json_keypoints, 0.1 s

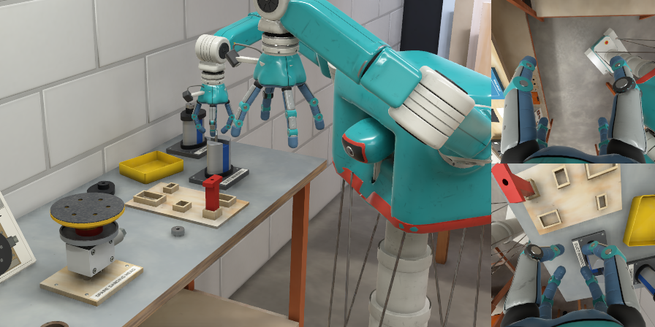R 361 -417 187, 0 0 -100, -28 -96 0, 39, tips 0 -26 123, 26 0 123, 0 26 123, -26 0 123. L 418 276 418, 0 0 -100, 0 -100 0, 126, tips 0 73 123, 73 0 123, 0 -73 123, -73 0 123. Base. Camera 796 1379 801, -26 -90 -36, -96 28 1
{"right": {"points": [361.0, -416.9, 307.0, 369.2, -389.1, 186.9, 352.7, -445.7, 187.1], "thumb": [0.0, -26.3, 122.8], "index": [26.3, 0.0, 123.0], "middle": [0.0, 26.1, 123.1], "ring": [-25.9, 0.0, 122.8]}, "left": {"points": [418.1, 275.8, 538.4, 417.9, 202.8, 418.4, 417.9, 348.9, 418.4], "thumb": [0.0, 72.7, 123.1], "index": [72.8, 0.0, 123.1], "middle": [0.0, -72.8, 123.1], "ring": [-72.8, 0.0, 123.1]}, "base": [0.0, 0.0, 0.000]}

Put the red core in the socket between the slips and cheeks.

{"right": {"points": [373.9, -360.4, 303.2, 386.8, -333.4, 183.3, 360.1, -386.2, 183.1], "thumb": [0.0, -26.1, 122.6], "index": [26.6, 0.0, 122.3], "middle": [0.0, 26.3, 123.2], "ring": [-26.3, 0.0, 123.0]}, "left": {"points": [417.5, 275.9, 538.7, 417.4, 202.8, 418.7, 417.4, 348.9, 418.7]}, "base": [-0.2, 0.0, -0.001]}
